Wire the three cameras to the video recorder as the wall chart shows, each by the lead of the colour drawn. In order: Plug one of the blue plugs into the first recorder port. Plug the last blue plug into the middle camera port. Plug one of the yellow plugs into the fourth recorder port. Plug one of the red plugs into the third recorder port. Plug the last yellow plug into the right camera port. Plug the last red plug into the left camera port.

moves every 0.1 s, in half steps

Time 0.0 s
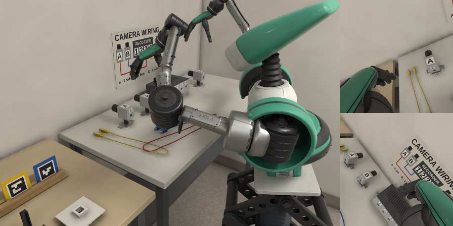C525 R534559583501600499403501526096t515488623i521606624m504606625r487607622l472604602e610574574 L481576497500600499597500474096t515512623i521394624m504394625r487393622l472396602e496574419

hold
B496501502
B485503507
B471506514
B458508520
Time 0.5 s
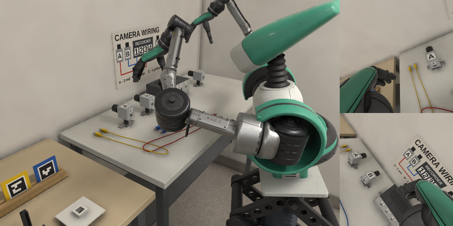C525 R536559579501600499403502523096t515488623i521606624m504606625r487607622l472604602e613574572 L485577491501600499597499477096t515512623i521394624m504394625r487393622l472396602e502574415

B448510524
B441511527
B439512529
B442511528
B448510525
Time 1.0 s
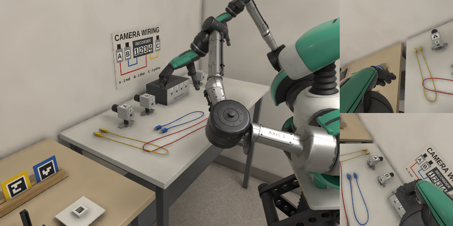C525 R553558559501600500401501514096t515488623i521606624m504606625r487607622l472604602e628574561 L511576467500600500599500486096t515512623i521394624m504394625r487393622l472396602e533574394

B458508520
B471505514
B487502506
hold
hold
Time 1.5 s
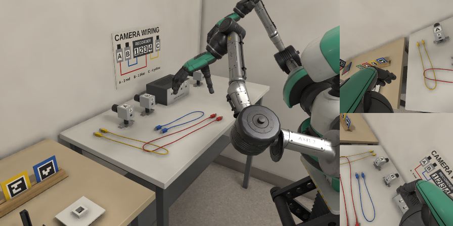C525 R558559554501600499401501510096t515488623i521606624m504606625r487607622l472604602e635575557 L519577460500600500599500490096t515512623i521394624m504394625r487393622l472396602e546574386

R494502500
hold
hold
hold
hold
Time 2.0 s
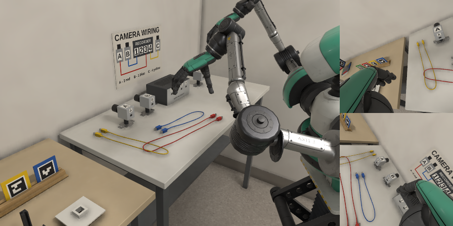C525 R558558554501600500401501510096t515488623i521606624m504606625r487607622l472604602e635574557 L519576460500600500599500490096t515512623i521394624m504394625r487393622l472396602e546574386

hold
hold
hold
hold
Ri498500500m500488501r500494501l500499500
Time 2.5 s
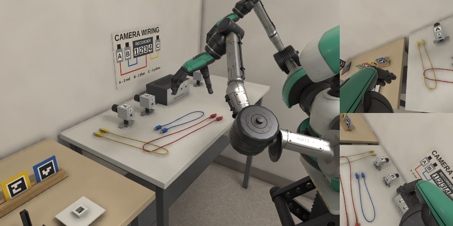C525 R558559554501600499401501510096t515488623i521606624m504606625r487607622l472604602e635574557 L519576460500600499599500490096t515512623i521394624m504394625r487393622l472396602e546574386

Ri496500500m500457488r500467498l502482507
Ri495500500m502441464r502438474l505451500
Rm502455454r502444453l507437475
Ri498500500m502479465r503468451l505455455
Rl503483458
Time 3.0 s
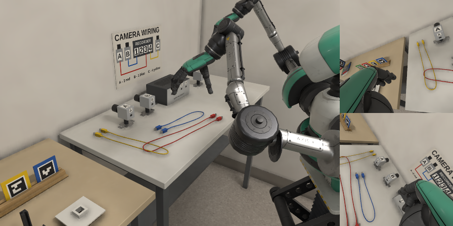C525 R558559554501600499401501510071t515488623i516604624m506544580r490540574l478538573e635574557 L519577460500600499599500490096t515512623i521394624m504394625r487393622l472396602e546574386

Rm500498493r500499491l500499479
Rm500500495r501500498l501500496
R492508498498502499500t500505501i499495501r500501496l501501497
R476522491496504501500t500510501i499490501r500501496
R455542484491510502500t500512501i500488501l500501498
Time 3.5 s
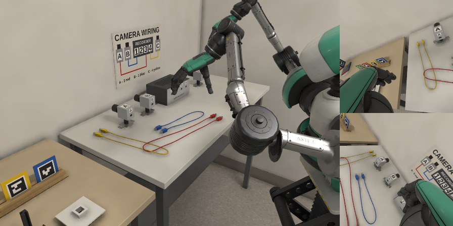C525 R554562552500600497401501512061t515495624i515597625m506544574r490540567l479539560e634575557 L519576460500600499599500490096t515512623i521394624m504394625r487393622l472396602e546574386

R435560479485516502500t500513500i500487500
R423574473480520504500t500513500i500487500
R414584468477522506500t500513500i500487500
R412590466475524507500t500514500i500487500
R412592466474528511500t500512500i500488500
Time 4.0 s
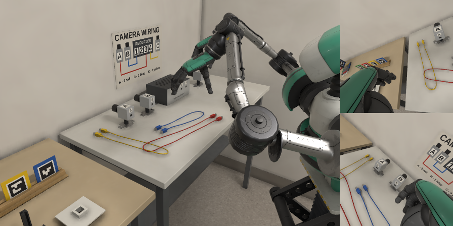C525 R534582544495598479405502531031t515515624i515577625m506544574r490540566l479539560e631579558 L519577460500600499599500490096t515512623i521394624m504394625r487393622l472396602e546574386

R412594467473528513500t500510500i500488500
R414596468475528513500t500509500i500495500
R416596467475528515500t500507500i500495500
R418598467474530517500t500503500i500497500
R421600470476530518500t500499500i500499500
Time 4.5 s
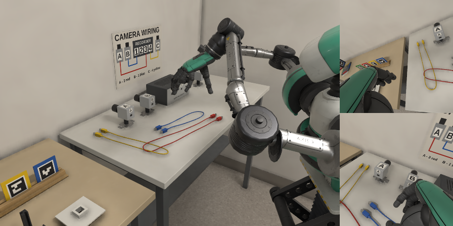C525 R512607535477589461416501554015t515525624i515568625m506543574r490540566l479539560e629573557 L519577460500600499599500490096t515512623i521394624m504394625r487393622l472396602e546574386

R425598471480528517500t501506498i501492498m500500499r500500499l500500499
R433592474482524518500t500501500i500499500m501500500r500500499l501500500
R442584477485520516500t500505499i500496499
R454576480485516514500t500510498i501490498m500500498r500500498l500500498
R461568482488514511500t499499501i499501501m499500501r500500501l500499500
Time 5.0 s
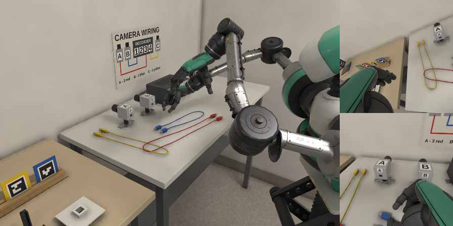C525 R497628529460580455426501567008t515530623i516563624m507543573r490540565l479539559e614564553 L519577460500600499599500490096t515512623i521394624m504394625r487393622l472396602e546574386

R467562486493512510500t500502500i500499500m499500500r501500500l500499500
R470558487t500494502i499507502m500500502r500500501l500500501
R476550491
R481538492499500502500
R490522497t500498500
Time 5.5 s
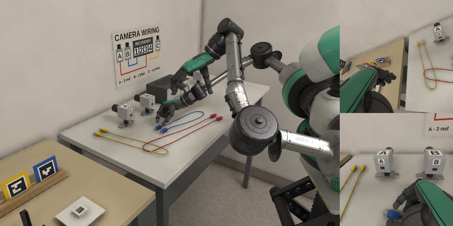C525 R490643526455577454429500571012t515528625i515566626m506543575r490540566l478539559e604570552 L519577460500600499599500490096t515512623i521394624m504394625r487393622l472396602e546574386

R496508499
hold
hold
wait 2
R498502499
R496504501
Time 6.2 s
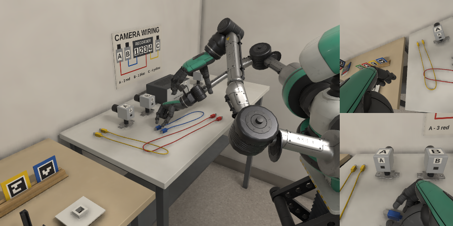C525 R489644526455577455429500571013t515527624i515566626m506543575r490540566l478539559e603571552 L519577460500600499599500490096t515512623i521394624m504394625r487393622l472396602e546574386

R493506502
R491506502
R491506502
R492508500
R494508500
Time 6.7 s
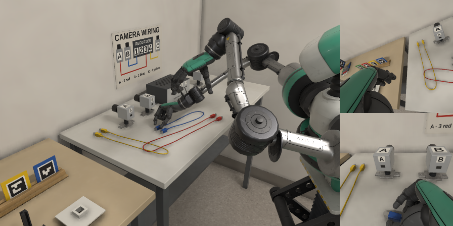C525 R487646526455577454429500571013t515527624i515566626m506543575r490540566l478539559e600571551 L519577460500600499599500490096t515512623i521394624m504394625r487393622l472396602e546574386

R494508500
R496510501
R499510502
R500508500
R500508500
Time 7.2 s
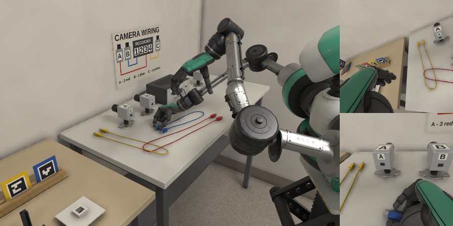C525 R487649527455577455429500571013t515527624i515566626m506543575r490540566l478539559e599573550 L519577460500600499599500490096t515512623i521394624m504394625r487393622l472396602e546574386

R500508500
R500506500
R502506499t500502500i500498500
R503504497t500506499i501493498m500500499r500500499
R503502497t499510498i501489497m500500497r500500497l501500498
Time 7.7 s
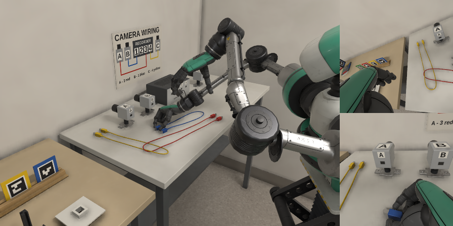C525 R487649526455577454429500571008t517530624i516562625m506543574r490540565l478539559e599573550 L519576460500600499599500490096t515512623i521394624m504394625r487393622l472396602e546574386

Rt500513497i502487496
Rm500500497r500500497l501501497
Rt499505499i500496499m500500497r500500497
Rt499501499i500499500m500500497l500500498
Rm500500497r500500497l500500498
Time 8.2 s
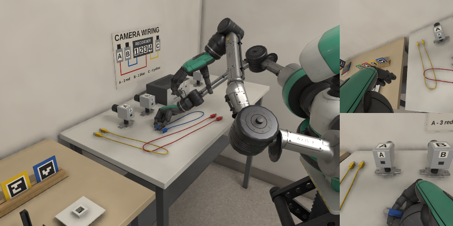C525 R487650526455577455429500571003t516533623i516559624m507544569r490540561l479540555e599574550 L519577460500600499599500490096t515512623i521394624m504394625r487393622l472396602e546574386

R502496501m500500497r500501498l500500498
R502492501t499503500i500497500m500500497l500501498
R500486500r500501499
R500486500t500503500i500497499r500501499
R501486498t501505499i501496499
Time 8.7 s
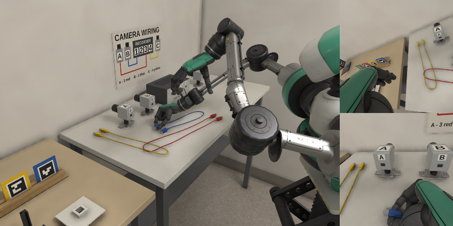C525 R487647526455577455429500571003t515533624i516559625m507544566r490541559l479541553e599572550 L519577460500600499599500490096t515512623i521394624m504394625r487393622l472396602e546574386

R501488498i501495499
R500486500
R500486500500498500500
R500486500
R500486500
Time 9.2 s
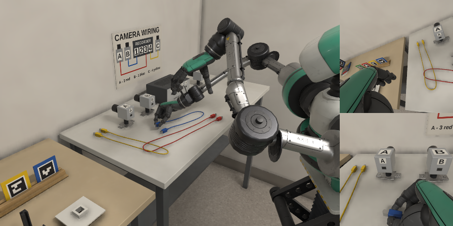C525 R487644526455577454429500570003t516533624i516559625m507544566r490542559l479541553e600570550 L519577460500600499599500490096t515512623i521394624m504394625r487393622l472396602e546574386

R500486500
R502488501
R500486500
R500488500
R501486498
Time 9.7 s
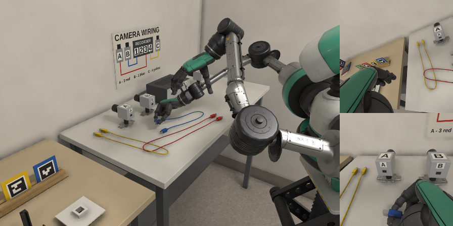C525 R487641526455577454429500570003t516533624i516559625m507544566r490542559l479541553e601569550 L519577460500600499599500490096t515512623i521394624m504394625r487393622l472396602e546574386

R502488499
R502492501
hold
hold
hold
R508494517490506499500
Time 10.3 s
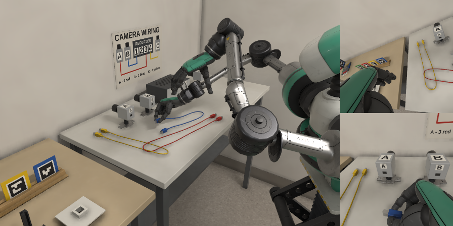C525 R487640526455577454429500570003t516533624i516559625m507544566r490542559l479541553e601568550 L519577460500600499599500490096t515512623i521394624m504394625r487393622l472396602e546574386

R518490537480514498500
R529488557468522497500t501506499i500494498m500501500
R539490564459526496500
R544490569453530496500t502506499
R547492568449532497500
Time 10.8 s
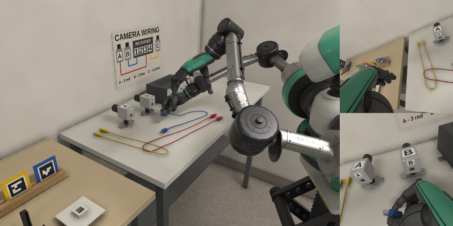C525 R494637540446563443444524579003t516533624i516558625m507544566r490542559l479541553e613570554 L519577460500600500599499490096t515512623i521394624m504394625r487393622l472396602e546574386

R545492566447534497500m500500499
R546496562445534494500t500508498i501492498r499501499l500501499
R546496557445532494500t500509497i501491497m500500498r499501498
R544500555447532495500t501510497i502489496l500501498
R540500554447534495500t501512496i502488495m500501498r500501498
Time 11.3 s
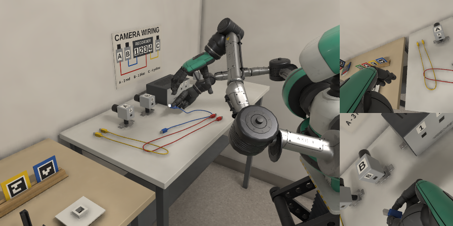C525 R505634555430536439469563572002t517534624i516558625m507545564r490542557l478542552e631591558 L519577461500600500599499490096t515512623i521394624m504394625r487393622l472396602e546574386

R540500556447534495500t501513496i502487495
R539500558447534497500
R537502557447534497500
R533504558447534495500
R528506559447534495500t501511496i502489496e510516495
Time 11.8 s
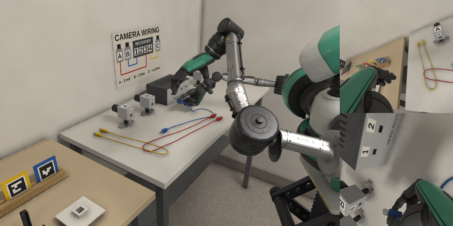C525 R514634571413513452490591541003t517534624i516558625m507545563r490543556l478542551e638607554 L519577460500600500599499490096t515512623i521394624m504394625r487393622l472396602e546574386

R521508563447534495500t500507498i501494498
R514512565449532495500t500506498
R501512567457528498500m500499501r500500501l501500501
R491514564468520497500t500508498i501492498
R487510552484512499500t500509497i501491497
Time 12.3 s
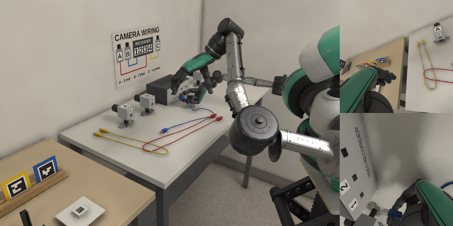C525 R516636586404501472499600504003t517533624i516558625m507545563r490543557l478542551e635607555 L519576460500600499599500490096t515512623i521394624m504394625r487393622l472396602e546574386

R487508538t501511497i502489496m500500499r500500499l500500499
R489506522t501512497i502488496
R492502512t500507498i501493497
Rt500505499i501495499
Ri501495498m500500501r500500501l500499501
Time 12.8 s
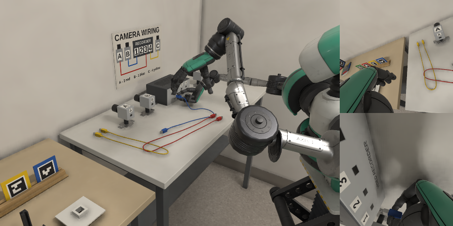C525 R514638594403499475499600500003t517533624i516558625m507545563r490543556l478542551e629607555 L519577460500600499599500490096t515512623i521394624m504394625r487393622l472396602e546574386

Rm500500502
hold
R500500500
hold
hold
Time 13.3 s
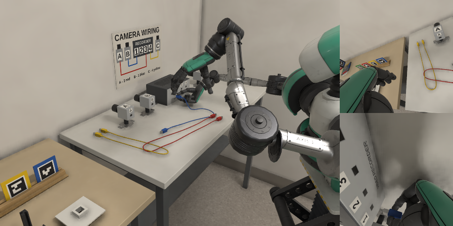C525 R514638594403500475500600500003t517533624i516558625m507545565r490543557l478541552e629607555 L519577460500600499599500490096t515512623i521394624m504394625r487393622l472396602e546574386

R501498504
R501498511502500499500
R492498519504500499500
R483498522504500499500
R482498518
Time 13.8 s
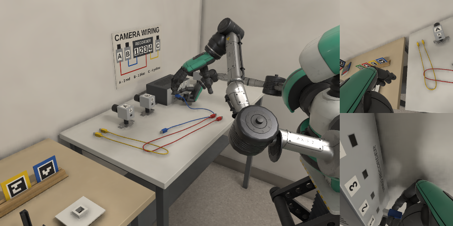C525 R511638598403501475500600503003t517533624i516558625m507545565r490543557l478541552e625608555 L519577460500600499599500490096t515512623i521394624m504394625r487393622l472396602e546574386

R489498509
R494500505
R494498505
R493498504
R493498504
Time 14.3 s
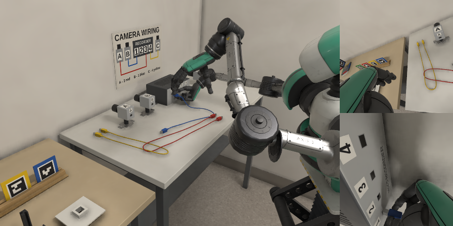C525 R509638599403501475500600503003t517533624i516558625m507545565r490543557l478541552e621609554 L519577460500600499599500490096t515512623i521394624m504394625r487393622l472396602e546574386

R493500504
R494500505
R496500505
Rt501507498i501493498l501500501
Rt502509497i501491497m500500499l501500500
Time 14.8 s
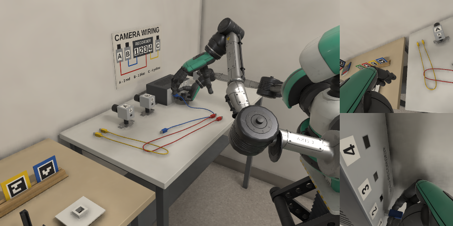C525 R509638600403501475500600503003t515533624i516558625m507545565r490543557l478541552e618609554 L519576460500600499599500490096t515512623i521394624m504394625r487393622l472396602e546574386

Rt502510497i501490497r500500499
Rt503511496i502489496l500501499
R498498499t503516495i503484494
R496496501t504526489i505475488
R491494502t505531486i506470484
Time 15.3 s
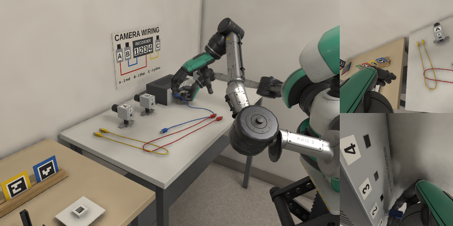C525 R508638600403501475500600503001t516535624i516558625m507545564r490543556l478542551e618609554 L519577460500600499599500490096t515512623i521394624m504394625r487393622l472396602e546574386

R489492501
R487490500m500500499
R489490501
R487490502
R486492504
